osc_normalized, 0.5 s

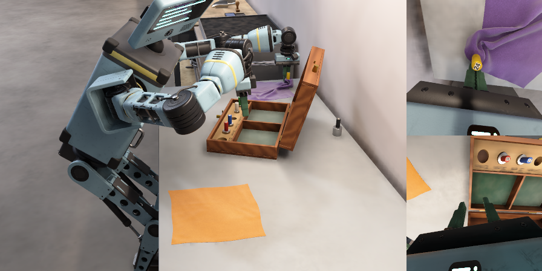R 480 -209 172, 10 1 -99, -13 99 0, 40. L 654 480 26, 0 0 -100, -99 -13 0, 2. Base. Camera 527 -1570 794, -12 88 -47, 99 12 -4

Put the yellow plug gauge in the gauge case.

[0.000, 0.000, 0.000, 0.000, 0.000, 0.000, 0.27, 0.007, -0.022, 0.173, 0.000, 0.000, 0.000, 1.00, 0.000, 0.000, 0.000]
